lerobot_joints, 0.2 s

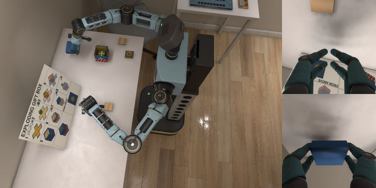R joints 88 18 -82 52 75 -77 -63, 682 -140 890, 33 4 -94, -13 99 0, 81, tips 19 -48 131, 19 49 131, -19 50 132, -19 -48 131. L joints 71 68 -68 109 82 -76 -44, 514 269 872, 30 -19 -94, -7 97 -22, 6, tips 19 11 131, 19 -11 131, -19 -12 131, -19 11 131. Torso joints 592. Base. Camera 160 630 2118, 3 -37 -93, -99 -13 2
{"right_j1.pos": 88.3, "right_j2.pos": 18.4, "right_j3.pos": -82.0, "right_j4.pos": 52.5, "right_j5.pos": 75.4, "right_j6.pos": -77.3, "right_j7.pos": -63.1, "right_grip.pos": 73, "right_thumb_x.pos": 18.6, "right_thumb_y.pos": -48.1, "right_thumb_z.pos": 131.3, "right_index_x.pos": 18.6, "right_index_y.pos": 49.5, "right_index_z.pos": 131.3, "right_middle_x.pos": -18.6, "right_middle_y.pos": 49.5, "right_middle_z.pos": 131.6, "right_ring_x.pos": -18.6, "right_ring_y.pos": -48.0, "right_ring_z.pos": 131.3, "left_j1.pos": 71.1, "left_j2.pos": 68.0, "left_j3.pos": -68.1, "left_j4.pos": 109.2, "left_j5.pos": 82.0, "left_j6.pos": -75.6, "left_j7.pos": -44.4, "left_grip.pos": 5, "left_thumb_x.pos": 18.8, "left_thumb_y.pos": 11.1, "left_thumb_z.pos": 131.0, "left_index_x.pos": 18.6, "left_index_y.pos": -10.9, "left_index_z.pos": 131.2, "left_middle_x.pos": -18.6, "left_middle_y.pos": -11.5, "left_middle_z.pos": 130.9, "left_ring_x.pos": -18.6, "left_ring_y.pos": 11.2, "left_ring_z.pos": 131.0, "t1.pos": 592.1, "forward.pos": 0.0, "left.pos": 0.0, "turn_left.pos": 0.0}

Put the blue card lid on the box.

{"right_j1.pos": 89.7, "right_j2.pos": 22.6, "right_j3.pos": -80.6, "right_j4.pos": 60.8, "right_j5.pos": 76.5, "right_j6.pos": -81.4, "right_j7.pos": -58.5, "right_grip.pos": 59, "right_thumb_x.pos": 18.6, "right_thumb_y.pos": -41.4, "right_thumb_z.pos": 131.6, "right_index_x.pos": 18.6, "right_index_y.pos": 36.5, "right_index_z.pos": 132.0, "right_middle_x.pos": -18.6, "right_middle_y.pos": 37.5, "right_middle_z.pos": 132.3, "right_ring_x.pos": -18.6, "right_ring_y.pos": -35.9, "right_ring_z.pos": 132.0, "left_j1.pos": 71.1, "left_j2.pos": 68.0, "left_j3.pos": -68.1, "left_j4.pos": 109.2, "left_j5.pos": 81.9, "left_j6.pos": -75.7, "left_j7.pos": -44.4, "left_grip.pos": 5, "left_thumb_x.pos": 18.8, "left_thumb_y.pos": 11.3, "left_thumb_z.pos": 131.0, "left_index_x.pos": 18.6, "left_index_y.pos": -10.5, "left_index_z.pos": 131.3, "left_middle_x.pos": -18.6, "left_middle_y.pos": -10.9, "left_middle_z.pos": 131.3, "left_ring_x.pos": -18.6, "left_ring_y.pos": 11.0, "left_ring_z.pos": 131.3, "t1.pos": 592.1, "forward.pos": 0.0, "left.pos": -0.2, "turn_left.pos": 0.0}
